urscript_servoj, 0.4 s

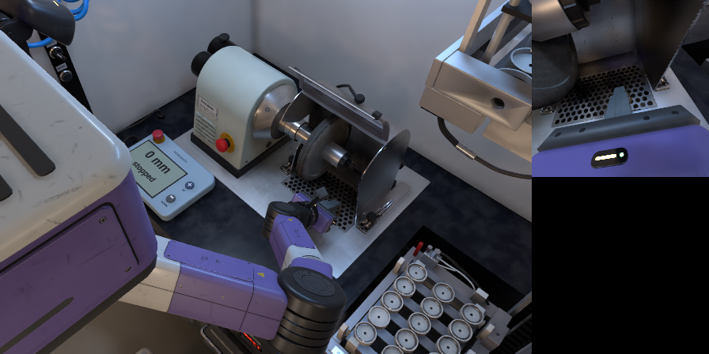R joints 61 79 -128 106 -5 -46 103, 915 -100 32, 82 0 -58, 0 -100 0, 0. Torso joints 554. Camera 306 -436 982, 45 44 -78, 71 -71 1
servoj([1.0635, 1.3834, -2.2410, 1.8454, -0.0838, -0.7982, 1.8062])
rq_move(255)
set_torso([0.554])

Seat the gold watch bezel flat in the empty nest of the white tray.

servoj([1.0512, 1.3554, -2.2464, 1.8009, -0.1057, -0.7806, 1.8146])
rq_move(254)
